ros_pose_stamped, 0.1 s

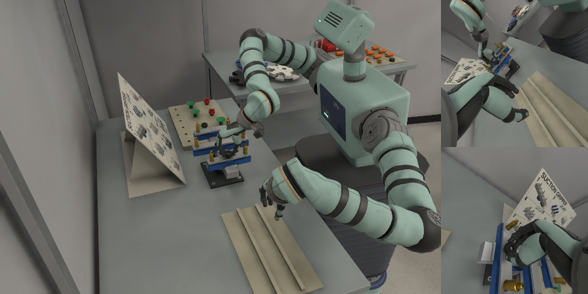R 498 93 126, 1 0 -100, 92 -38 0, 16, tips 8 25 103, 19 54 105, 3 54 105. L 442 357 139, 0 0 -100, -13 99 0, 36, tips 13 -15 104, 18 -64 105, 3 -63 105. Base. Camera 656 911 750, -13 -80 -58, -98 18 -3
right_pose: {position: {x: 0.4984, y: 0.0925, z: 0.1262}, orientation: {x: 0.832, y: 0.555, z: 0.003, w: 0.000}}
right_gripper: {position: 0.0165}
right_thumb: {thumb_x: 0.0075, thumb_y: 0.0250, thumb_z: 0.1033}
right_index: {index_x: 0.0192, index_y: 0.0538, index_z: 0.1050}
right_middle: {middle_x: 0.0032, middle_y: 0.0544, middle_z: 0.1050}
left_pose: {position: {x: 0.4421, y: 0.3573, z: 0.1388}, orientation: {x: -0.065, y: 0.998, z: -0.001, w: 0.002}}
left_gripper: {position: 0.0357}
left_thumb: {thumb_x: 0.0127, thumb_y: -0.0150, thumb_z: 0.1043}
left_index: {index_x: 0.0179, index_y: -0.0635, index_z: 0.1051}
left_middle: {middle_x: 0.0031, middle_y: -0.0632, middle_z: 0.1050}
base: {forward: 0.0000, left: 0.0000, turn_left: 0.000}

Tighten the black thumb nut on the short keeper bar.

right_pose: {position: {x: 0.4977, y: 0.0897, z: 0.1267}, orientation: {x: 0.869, y: 0.496, z: 0.003, w: 0.001}}
right_gripper: {position: 0.0003}
right_thumb: {thumb_x: 0.0205, thumb_y: 0.0560, thumb_z: 0.0883}
right_index: {index_x: 0.0167, index_y: 0.0316, index_z: 0.0953}
right_middle: {middle_x: 0.0034, middle_y: 0.0435, middle_z: 0.1007}
left_pose: {position: {x: 0.4415, y: 0.3562, z: 0.1396}, orientation: {x: -0.065, y: 0.998, z: 0.000, w: 0.003}}
left_gripper: {position: 0.0359}
left_thumb: {thumb_x: 0.0129, thumb_y: -0.0148, thumb_z: 0.1043}
base: {forward: 0.0001, left: -0.0003, turn_left: 0.000}
